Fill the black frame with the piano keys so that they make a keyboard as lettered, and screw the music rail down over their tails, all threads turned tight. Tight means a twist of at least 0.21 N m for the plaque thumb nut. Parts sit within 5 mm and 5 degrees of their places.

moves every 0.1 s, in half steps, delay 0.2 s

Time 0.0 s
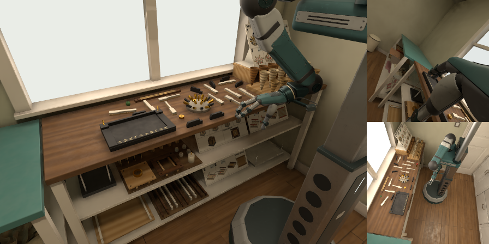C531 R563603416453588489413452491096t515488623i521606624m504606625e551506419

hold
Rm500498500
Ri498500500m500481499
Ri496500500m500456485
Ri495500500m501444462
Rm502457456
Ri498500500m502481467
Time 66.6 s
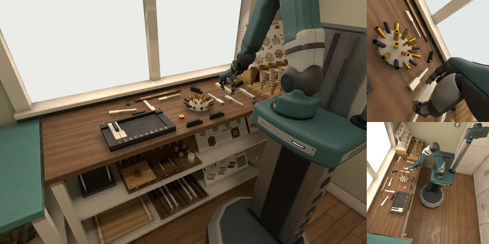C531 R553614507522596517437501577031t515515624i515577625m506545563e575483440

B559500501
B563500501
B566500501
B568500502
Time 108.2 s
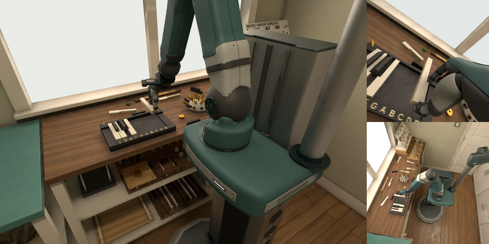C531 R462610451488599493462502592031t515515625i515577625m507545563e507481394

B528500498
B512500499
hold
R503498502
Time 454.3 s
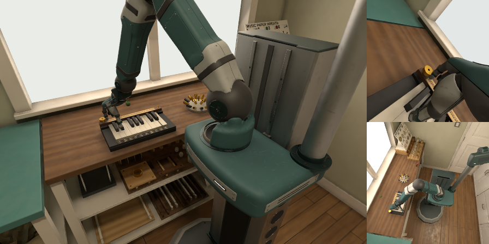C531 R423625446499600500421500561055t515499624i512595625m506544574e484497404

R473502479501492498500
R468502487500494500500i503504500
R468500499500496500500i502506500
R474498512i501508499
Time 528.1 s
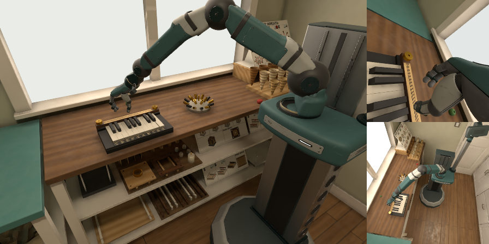C531 R425619461498599512401497515044t515518624i524577626m507576625e525521432

R433502453520466498500
R448504463515474498500
R471502479507486500500
hold
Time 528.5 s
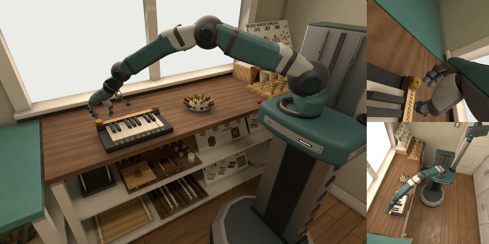C531 R409619451496596527401500486044t515518624i524577626m507576625e518535427

hold
R501500498500500500500
hold
hold
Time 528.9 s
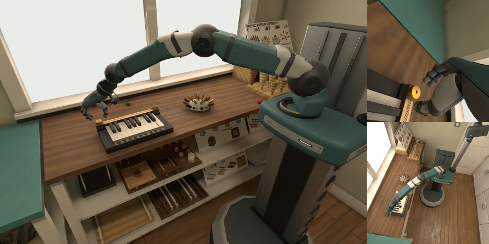C531 R406619450495595529402500482044t515518624i524577626m507576625e517536427

R502512497502498501500
R504524493503496502500
R503528495
R501522498t500506501i500494500m500495501
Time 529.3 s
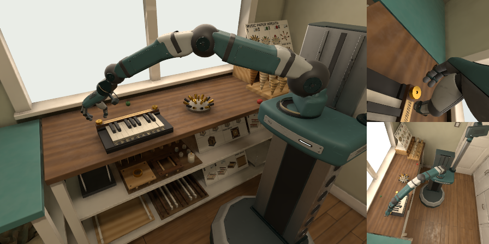C531 R406621449494595530402500481044t515518624i524577626m507576625e517536426

R500514500t500512501i500488500m500489501
R500504500498502499500t500511500i500487500m500488500
Rt500512500i500487500m500487500
R500498500497504501500t501505499i500497499m500497499
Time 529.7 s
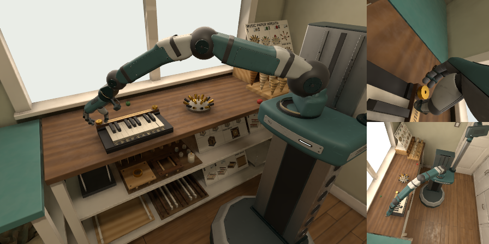C531 R407625449494595530402500481029t515525625i524569626m507569626e517538426

R499498502489512498500t502519494i499493497m499492496
R500500504483520497500t504533486i497487494m499486492
R500498504481524497500t504535484i497484494m499483491
R500498504481526500500t503527489i498488496m499486494
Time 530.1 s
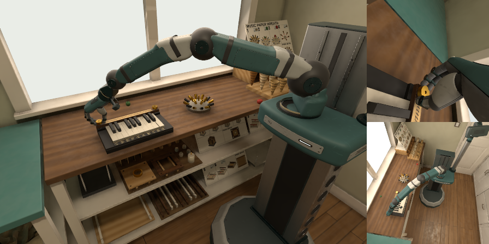C531 R407625449497597525401500487019t515530624i524563625m506565625e516540427

R500498504480526502500t502525490
R500498504482526503500
R500498504483524501500t502524490m500487494
R500498504483522501500t502526489m500486494
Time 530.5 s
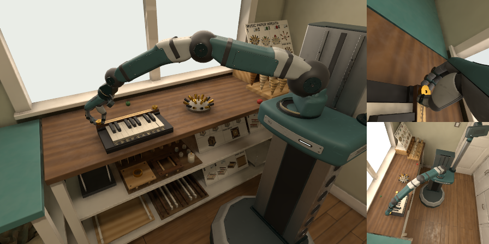C531 R407625449501599511400500507018t516531624i524563625m506565625e516541428

R500498504489516503500t502529487i498486495m500484493
Rt503533485i498484494m499483493
R502498501500500500500t503535483m499482492
hold
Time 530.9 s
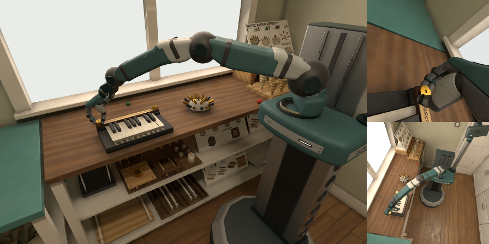C531 R407625449500600501402500520017t516531624i524563625m507565625e516541429

R500498500500502500500
R501498503493510503500
R501498506486520503500
R501498506483524504500
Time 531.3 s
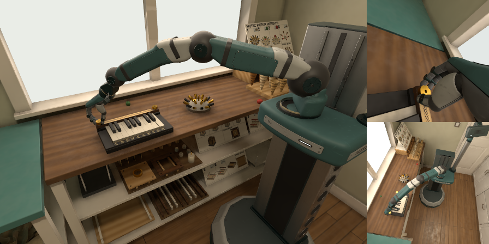C531 R407625449500600499403500523017t516531624i525562625m508565624e516541429

R502498504482524505500
R502498504483526508500
R504498505483526508500
R504498505483526508500
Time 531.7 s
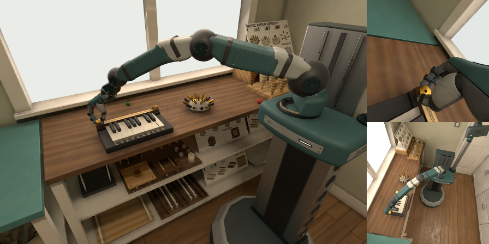C531 R407625449494599487409500541017t516531624i525562625m508565624e517539429

R505498503483524508500t502526489i497488495m498486494
R503498502489516507500t500509498i499496499m499495499
Rt500499500i500501500m500501500
R503498502497504501500t500497500i500503500m501503500
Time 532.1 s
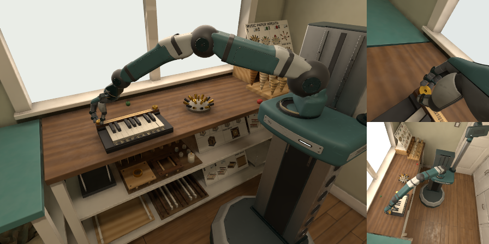C531 R407625450485596477417500555018t516531624i525562625m507565624e518537430

Rt500496500i500505500m501505500
Rt499487500i500512500m500512500
Ri500513500m499509500
Rt500492500i499507500m499504500
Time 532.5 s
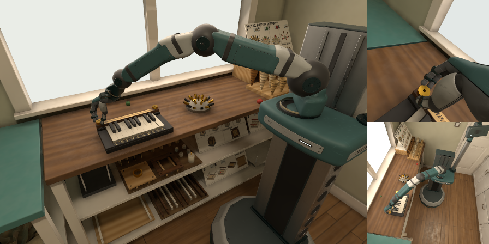C531 R407625450484596476418500557029t516525624i525569625m508571625e518536430

Rt500498500m499499500
hold
Rt500501500
R499500497
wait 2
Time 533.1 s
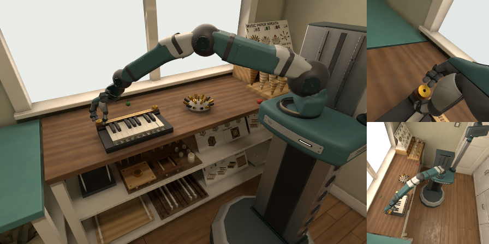C531 R407625450485596476418501557042t515518624i524576625m507575625e518536430

hold
R497500501509488496500
R494500501517478492500
R496500500518472490500
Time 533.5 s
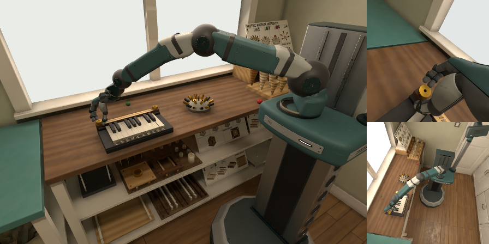C531 R407625450486597478416500553042t515518624i524576625m507575625e518537430

R497498498520472491500
R499498497520472491500
R499500497519472493500
R498500496520472494500
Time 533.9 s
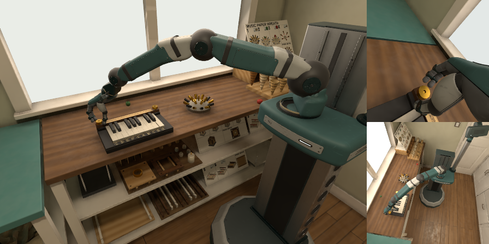C531 R407625450497600491406500535042t515518624i524576625m507575625e517540429

R498500496519472496500
R499500494521472497500
R500500496521472497500
R500500496520472498500
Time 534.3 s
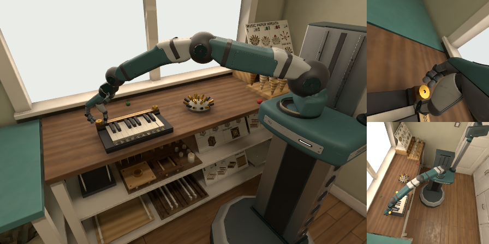C531 R406625450501600506401500514042t515518624i524576625m507575625e516542428

R500500496522472499500
R500500496522472502500
R502500497521474501500t500505500i500494500m500495500
R502500497516480501500t500511500i500488500m500489500
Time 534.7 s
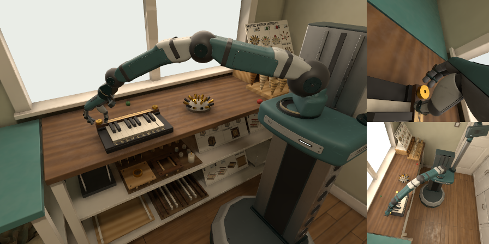C531 R406625450498597522400499492042t515518624i524576625m507575625e516540427

R501500498511488502500t500511500i500488500m500489500
Rt500510500i499488500m500488500
R500500500498502499500i499495500m500495500
R500500500492508497500t500506498i499497499m499498499
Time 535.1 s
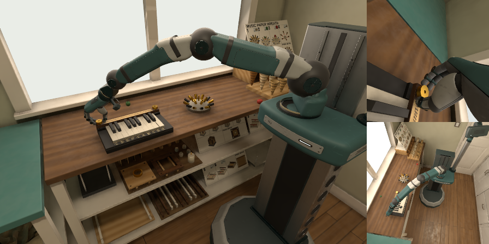C531 R406625450494595530402500482022t515527625i524564626m507565625e517538427

R501502503489514498500t502521492i498491496m499492495
R501500503487516499500t504534485i497484493m499485492
R501498503487518499500t505536483i497482493m499482491
R498498503487518499500t505536484i497481493m499481492
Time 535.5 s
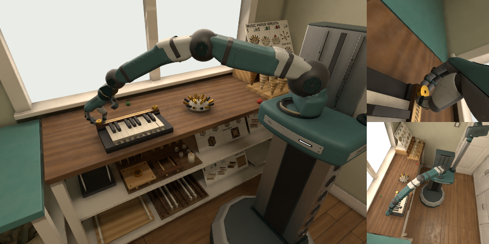C531 R406625449498597523400500490019t515530624i524563625m506564625e516540427

R498498503488518500500
R500498504487516501500
R501500503487516501500t504536483
R501500503487518501500
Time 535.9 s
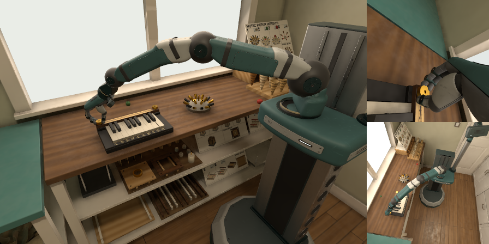C531 R406625450500599514400500503018t515530624i523562625m507563625e516541428

R501500503487518501500
R501500503487516501500
R501500503490516501500
R501500503493510500500
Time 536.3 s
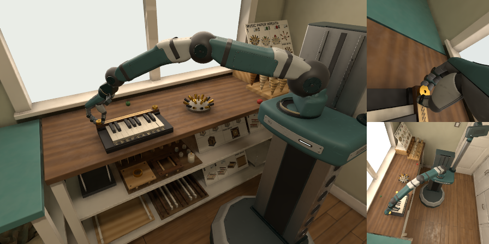C531 R406625450500600504401500516018t515530624i523562625m507563625e516542429

hold
hold
R501500503493510503500
R502500504485522505500
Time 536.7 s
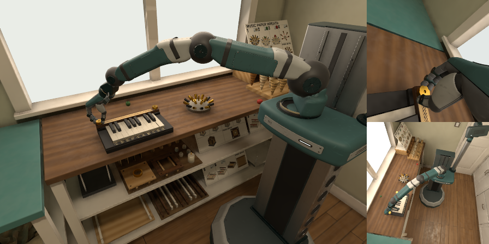C531 R406625450500600501402500520018t515530624i523562625m507563625e516542429

R501500506482526505500
R501500506482526505500
R502500504482526505500
R504500505481526507500
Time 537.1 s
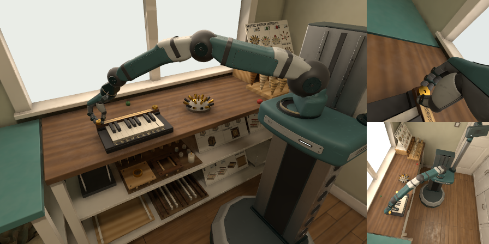C531 R406625450495599490407499537018t515530624i523562625m507563625e517540429

R504500505482526510500
R504500505484524511500t503528489i498487495m498486494
R502500504489516507500t501510497i499495498m499495498
R502500504494508501500t500499500i500501500m500501500
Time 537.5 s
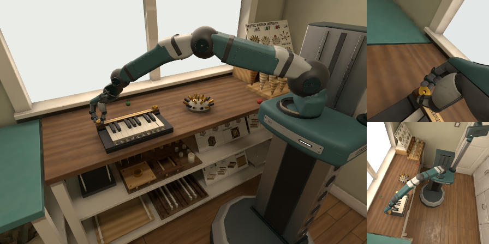C531 R406625450486597479415499553018t515530624i524562625m507563625e518537430

R502500501497504501500t500497500i500503500m501503500
R502502501t500496500i500505500m501505500
Rt501489500i500513500m500513500
Ri499513500m500511501
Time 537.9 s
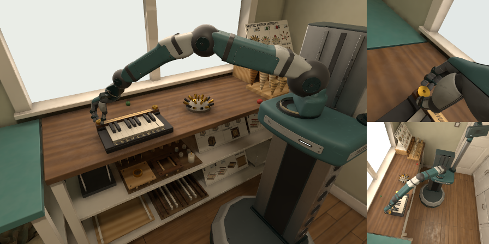C531 R407625450484596477418500557025t515526624i524566625m507566625e518537430

Rt500494500i500508500m499506501
Rt500499500i500501500
hold
R498498499508490495500
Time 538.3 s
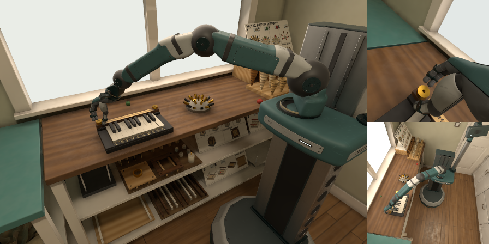C531 R407625450484596477418500557044t515518624i524577625m506576626e518537430

R498498499516478489500
R499498497519472488500
R498498496520472491500
R498498496520472491500
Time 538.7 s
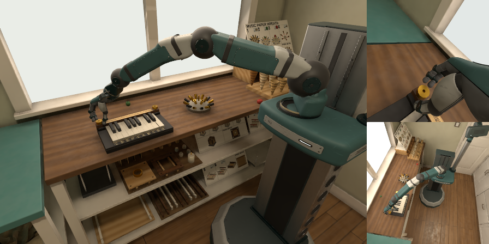C531 R407625450492598484411500545042t515518624i524575625m506576626e517539430

R499500497519472493500
R499500497520472494500
R498500496519472496500
R499500494519472496500
